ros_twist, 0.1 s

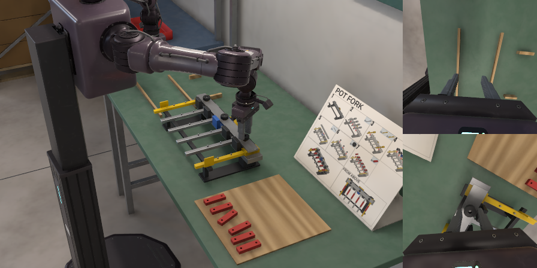R 444 -262 119, -1 0 -100, -90 -44 1, 36. L 395 369 148, 0 0 -100, 100 -9 0, 54. Base. Camera -396 -1476 1084, 40 73 -55, 87 -50 -3

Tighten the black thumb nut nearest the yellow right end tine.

right_twist: {linear: {x: -0.001, y: 0.000, z: 0.000}, angular: {x: 0.02, y: -0.07, z: 2.09}}
right_gripper: {position: 0.036}
left_twist: {linear: {x: 0.000, y: 0.000, z: 0.000}, angular: {x: 0.00, y: 0.00, z: 0.00}}
left_gripper: {position: 0.054}
cmd_vel: {linear: {x: 0.000, y: 0.000}, angular: {z: 0.00}}
